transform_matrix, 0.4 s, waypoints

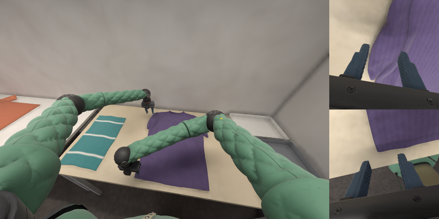R 377 236 88, 0 -6 -100, 0 -100 6, 44. L 910 261 101, 0 -10 -99, -1 -99 10, 47. Base. Camera 150 17 822, 75 10 -66, 13 -99 0
right matrix: 1.000 -0.001 0.003 0.377 -0.001 -0.998 -0.059 0.236 0.003 0.059 -0.998 0.088; gripper: 0.044
left matrix: 1.000 -0.009 0.003 0.910 -0.009 -0.995 -0.102 0.261 0.004 0.102 -0.995 0.101; gripper: 0.047
base: 0.000 0.000 0.000

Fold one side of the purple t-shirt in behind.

right matrix: 1.000 -0.001 0.003 0.378 -0.001 -0.998 -0.058 0.237 0.003 0.058 -0.998 0.073
left matrix: 1.000 -0.009 0.003 0.911 -0.009 -0.995 -0.102 0.260 0.004 0.102 -0.995 0.084
